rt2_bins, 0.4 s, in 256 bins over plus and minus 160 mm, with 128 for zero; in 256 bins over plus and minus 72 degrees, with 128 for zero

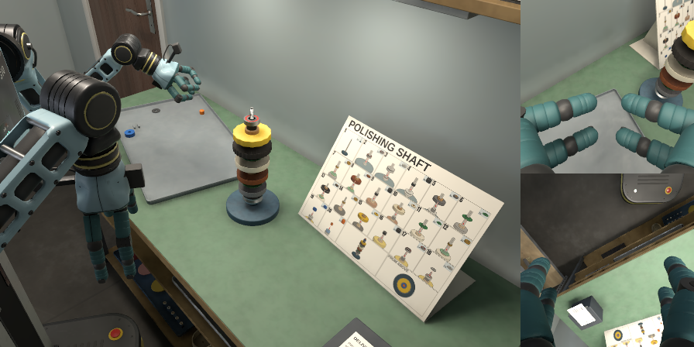R 339 -332 353, 0 0 -100, 0 100 0, 112, tips 19 -66 131, 19 66 131, -19 66 131, -19 -66 131. L 507 302 261, 81 -17 -56, -20 -98 0, 20, tips 19 19 109, 19 -16 109, -19 -16 109, -19 16 108. Base. Camera 453 -816 812, 16 78 -60, 98 -20 0

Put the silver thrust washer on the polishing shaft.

0 128 128 128 128 128 128 0 128 128 128 128 128 128 128 128 128 128 128 128 107 197 106 128 131 147 169 128 130 128 128 125 128 128 125 128 128 130 128 128 128 128
